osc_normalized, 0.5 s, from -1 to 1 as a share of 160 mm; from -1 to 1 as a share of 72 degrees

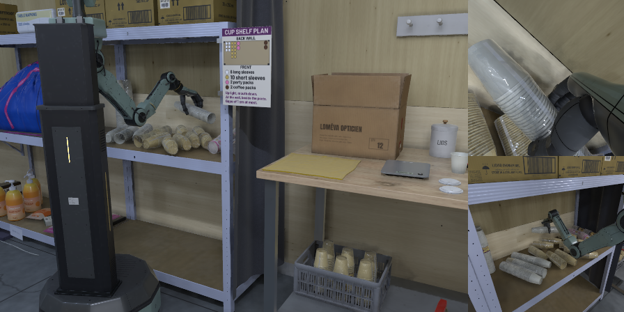R 713 -350 1012, 7 -23 -97, 77 -60 20, 61, tips 21 13 149, 26 93 150, 5 93 150, -17 90 145. Base. Camera -1814 -900 1326, 97 11 -23, 11 -99 -1

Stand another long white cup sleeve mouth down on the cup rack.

[0.093, 0.605, 0.212, 0.087, -0.119, -0.071, 0.20, -0.008, 0.001, 0.000, 0.000, 0.000, 0.000, 0.000, 0.000, 0.000, 0.000, 0.000, 0.000, 0.000, 0.000, 0.000]
